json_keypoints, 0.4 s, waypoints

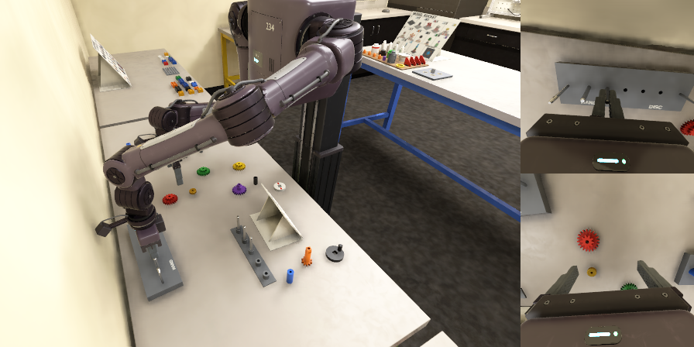R 425 -129 81, 0 0 -100, 0 -100 0, 110. L 573 160 53, 1 0 -100, 0 -100 0, 7. Base. Camera 574 739 699, -40 -69 -60, -87 50 0
{"right": {"points": [424.8, -128.9, 201.3, 424.5, -64.1, 81.2, 424.5, -194.1, 81.4]}, "left": {"points": [572.1, 160.2, 172.6, 573.0, 146.5, 52.6, 573.1, 173.2, 52.5]}, "base": [0.0, 0.0, 0.000]}

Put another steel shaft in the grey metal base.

{"right": {"points": [424.7, -128.5, 201.6, 424.4, -63.8, 81.4, 424.4, -193.8, 81.8]}, "left": {"points": [572.5, 160.0, 172.4, 572.4, 140.1, 52.4, 572.5, 180.1, 52.4]}, "base": [0.1, 0.0, 0.000]}
